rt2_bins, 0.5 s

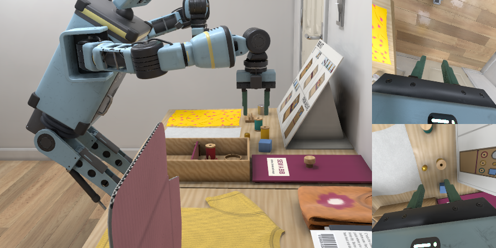R 625 -458 103, -1 0 -100, 100 -3 -1, 50. L 420 148 182, 0 0 -100, 0 100 0, 40. Base. Camera 561 -1753 467, -11 95 -29, 99 10 -5

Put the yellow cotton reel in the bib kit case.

0 148 149 116 128 128 128 140 128 128 128 128 128 128 162 128 128 128
